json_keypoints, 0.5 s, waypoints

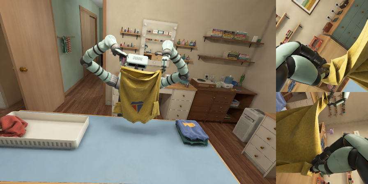R 466 -124 1328, 58 0 -82, 27 94 20, 0, tips 13 34 106, 20 40 105, 6 41 107. L 469 146 1326, 28 0 -96, -92 27 -27, 0, tips 15 -42 100, 19 -50 106, 4 -41 103. Base. Camera 1271 -110 1514, -91 12 -41, 8 99 11
{"right": {"points": [396.9, -124.2, 1426.5, 463.2, -133.2, 1326.5, 468.7, -114.4, 1330.4], "thumb": [13.2, 34.2, 105.8], "index": [19.8, 39.7, 104.7], "middle": [5.8, 41.1, 107.3]}, "left": {"points": [435.0, 146.4, 1441.4, 459.4, 149.1, 1323.5, 477.9, 143.7, 1328.9], "thumb": [15.0, -41.8, 100.4], "index": [18.6, -49.8, 105.6], "middle": [4.1, -40.9, 102.6]}, "base": [0.0, 0.0, 0.000]}

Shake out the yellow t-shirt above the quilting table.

{"right": {"points": [396.5, -124.5, 1426.2, 462.8, -133.6, 1326.1, 468.4, -114.8, 1330.1], "thumb": [15.3, 58.4, 95.8], "index": [16.4, 28.9, 99.8], "middle": [3.9, 32.0, 102.5]}, "left": {"points": [434.4, 146.2, 1441.3, 459.4, 149.2, 1323.6, 477.8, 143.7, 1329.0], "thumb": [18.3, -67.7, 82.0], "index": [15.7, -20.9, 89.6], "middle": [4.0, -34.0, 97.9]}, "base": [0.6, -0.1, 0.000]}
